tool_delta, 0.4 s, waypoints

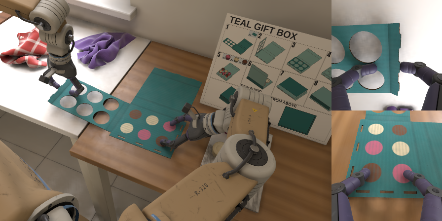R 55 693 504, -68 68 28, 38 0 92, 59, tips 0 -38 146, 0 38 147. L -287 679 642, -12 99 4, -92 -13 37, 36, tips 0 29 131, 0 -23 130. Base. Camera 710, 5 76 65, 100 -6 0

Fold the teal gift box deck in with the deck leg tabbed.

R493498509500499500501t500498501i500499501 L500509484526500500507t500501500i500493500 B500500500
